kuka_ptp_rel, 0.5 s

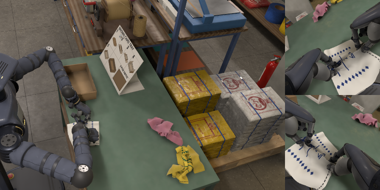R joints 88 44 -108 125 51 -56 89, 430 -67 870, -22 22 -95, 96 20 -17, 0, tips 17 35 125, 21 51 126, 8 50 125, -10 42 56, -22 41 51. L joints 78 43 -97 125 50 -63 84, 432 56 871, -21 -22 -95, -96 21 17, 1, tips 15 -36 124, 26 -50 126, 6 -54 126, -10 -43 56, -22 -42 51. Torso joints 669. Base. Camera 226 -1037 2270, 33 62 -72, 93 -36 11

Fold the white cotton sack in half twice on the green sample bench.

R: PTP_REL {A1 0.12, A2 0.97, A3 -0.89, A4 6.67, A5 2.89, A6 -2.87, A7 4.31}
R: GRIP(0.0)
L: PTP_REL {A1 -0.10, A2 1.06, A3 -0.92, A4 6.34, A5 3.88, A6 -2.89, A7 4.30}
L: GRIP(0.0)
